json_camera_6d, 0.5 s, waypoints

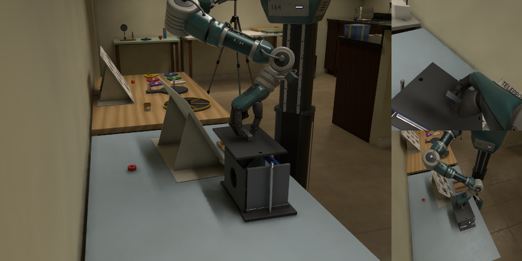R 144 8 1103, 2 94 33, -97 10 -22, 11, tips 15 33 124, 23 59 126, 6 58 125, -10 43 56, -22 42 51. Base. Camera 575, -2 -94 -33
{"arm": {"position": [0.144, 0.008, 1.103], "rotation": [0.242, 0.316, -0.918, -0.970, 0.102, -0.220], "gripper": 0.011, "thumb": [0.015, 0.033, 0.124], "index": [0.023, 0.059, 0.126], "middle": [0.006, 0.058, 0.125], "ring": [-0.010, 0.043, 0.056], "little": [-0.022, 0.042, 0.051]}, "base": [0.000, 0.000, 0.000]}

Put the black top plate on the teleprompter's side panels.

{"arm": {"position": [0.172, 0.019, 1.082], "rotation": [0.241, 0.310, -0.919, -0.970, 0.093, -0.223], "gripper": 0.000, "thumb": [0.016, 0.050, 0.118], "index": [0.022, 0.050, 0.123], "middle": [0.005, 0.050, 0.121], "ring": [-0.011, 0.042, 0.056], "little": [-0.021, 0.041, 0.051]}, "base": [0.000, 0.000, 0.000]}
